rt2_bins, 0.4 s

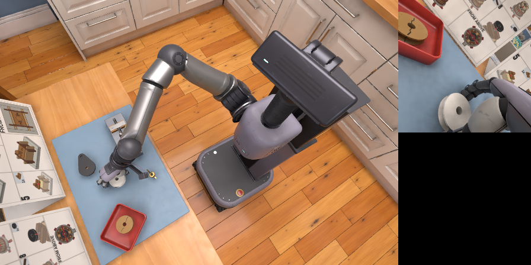R 585 -110 828, 0 -1 -100, 100 1 0, 64, tips 13 1 104, 20 77 105, 5 78 105, -8 34 55. Base. Camera 442 142 1640, -23 -31 -92, -87 49 6

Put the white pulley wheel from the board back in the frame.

0 128 128 128 128 128 128 97 128 133 128 128 123 128 128 122 128 128 128 128 128 128 128
